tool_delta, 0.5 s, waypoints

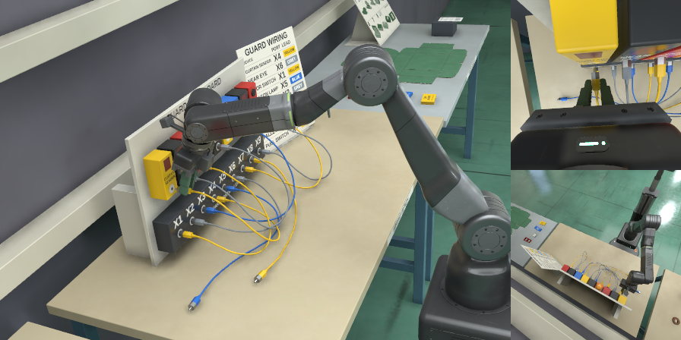R -236 698 1283, -33 93 15, 42 0 91, 15. Base. Camera 914, -5 46 89, 100 10 0

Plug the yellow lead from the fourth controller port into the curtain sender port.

R518500507500500499485 B500500500
